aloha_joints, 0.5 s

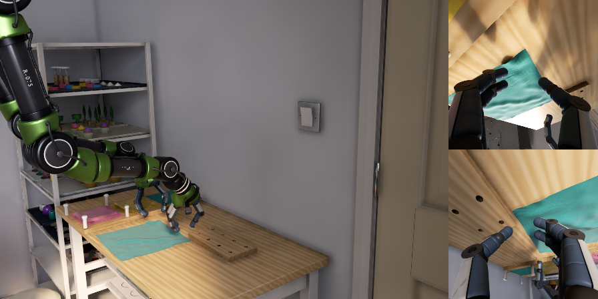R joints -6 6 72 -7 -35 -142, 572 -134 842, 11 31 -95, -93 36 1, 34, tips 0 -26 145, 12 25 147, -12 25 146. L joints -4 14 58 56 -45 118, 573 76 833, 0 -31 -95, 77 -60 20, 50, tips 0 34 145, 12 -33 146, -12 -33 146. Torso joints 791. Base. Camera -136 -1302 1383, 59 78 -21, 80 -61 -3
[-0.075, 0.238, 1.006, 0.981, -0.784, 2.059, 0.40, 0.000, 0.034, 0.145, 0.012, -0.033, 0.146, -0.012, -0.033, 0.146, -0.108, 0.100, 1.258, -0.122, -0.609, -2.471, 0.27, 0.000, -0.026, 0.145, 0.012, 0.025, 0.147, -0.012, 0.025, 0.146, 0.791, 0.000, 0.000, 0.000]

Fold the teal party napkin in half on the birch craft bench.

[-0.081, 0.206, 1.130, 0.898, -0.837, 2.177, 0.40, 0.000, 0.034, 0.145, 0.012, -0.033, 0.146, -0.012, -0.033, 0.146, -0.115, 0.045, 1.395, -0.115, -0.691, -2.477, 0.28, 0.000, -0.026, 0.145, 0.012, 0.025, 0.147, -0.012, 0.026, 0.146, 0.791, 0.000, 0.000, 0.000]
